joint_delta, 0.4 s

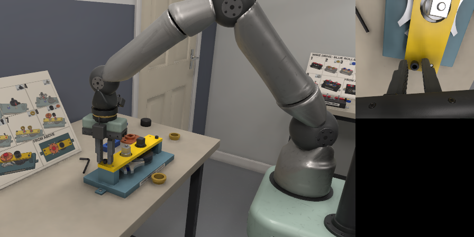R joints -34 36 -18 96 14 49 87, 547 194 949, 0 0 -100, -97 -24 0, 20. Torso joints 545. Camera 52 833 1360, 38 -86 -33, -90 -43 8

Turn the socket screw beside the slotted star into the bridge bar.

R601487635504399486028500
